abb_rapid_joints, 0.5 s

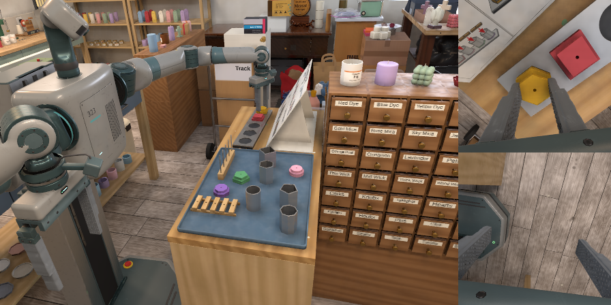R joints 99 94 -66 135 -66 113 -134, 306 -470 239, 0 0 -100, 0 -100 0, 128. L joints 76 76 -76 71 86 -89 -43, 539 709 47, 0 0 -100, -61 -79 0, 40. Torso joints 684. Camera 703 -872 715, -18 85 -50, 98 18 -6
T_ROB_R: MoveAbsJ [99.3,93.6,-66.2,134.7,-65.8,113.3,-133.9], vmax, fine, tool0;
T_ROB_R: g_MoveTo 128.0;
T_ROB_L: MoveAbsJ [76.0,75.8,-76.2,71.4,86.5,-89.0,-42.7], vmax, fine, tool0;
T_ROB_L: g_MoveTo 40.3;
Set_torso [683.8];

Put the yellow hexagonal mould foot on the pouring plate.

T_ROB_L: MoveAbsJ [75.0,75.7,-76.3,71.2,86.6,-87.9,-42.7], vmax, fine, tool0;
T_ROB_L: g_MoveTo 30.6;
